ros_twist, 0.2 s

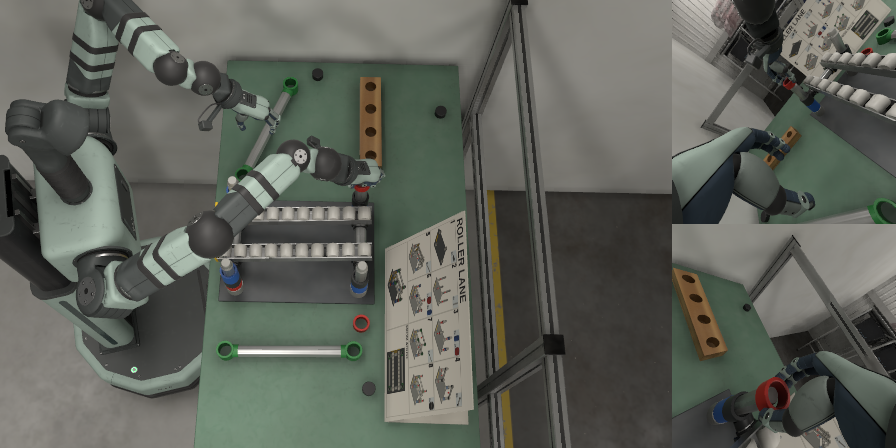R 663 -72 207, 0 1 -100, 100 9 0, 34, tips 13 15 104, 20 61 105, 5 61 105, -9 36 47. L 456 101 243, 0 0 -100, -97 26 0, 54, tips 12 -6 105, 20 -72 105, 5 -73 106, -8 -34 55. Base. Camera 417 -718 1656, 10 36 -93, 97 -24 2

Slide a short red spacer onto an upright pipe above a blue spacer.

right_twist: {linear: {x: 0.000, y: -0.002, z: -0.052}, angular: {x: 0.00, y: 0.00, z: 0.00}}
right_gripper: {position: 0.019}
right_thumb: {thumb_x: 0.000, thumb_y: 0.000, thumb_z: 0.000}
right_index: {index_x: 0.000, index_y: 0.000, index_z: 0.000}
right_middle: {middle_x: 0.000, middle_y: 0.000, middle_z: 0.000}
right_ring: {ring_x: 0.000, ring_y: 0.000, ring_z: 0.000}
left_twist: {linear: {x: 0.000, y: 0.000, z: 0.000}, angular: {x: 0.00, y: 0.00, z: 0.00}}
left_gripper: {position: 0.054}
left_thumb: {thumb_x: 0.000, thumb_y: 0.000, thumb_z: 0.000}
left_index: {index_x: 0.000, index_y: 0.000, index_z: 0.000}
left_middle: {middle_x: 0.000, middle_y: 0.000, middle_z: 0.000}
left_ring: {ring_x: 0.000, ring_y: 0.000, ring_z: 0.000}
cmd_vel: {linear: {x: 0.000, y: 0.000}, angular: {z: 0.00}}
